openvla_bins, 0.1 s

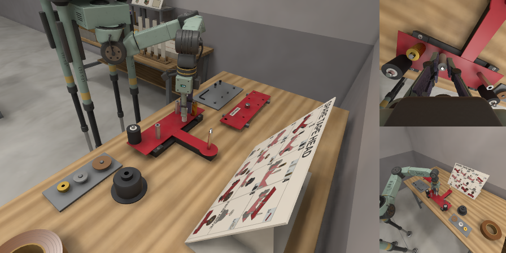R -18 -60 799, -5 79 61, -23 59 -78, 17. Base. Camera 522, 5 -79 -61

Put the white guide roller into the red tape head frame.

128 130 129 128 128 128 16 128 128 128
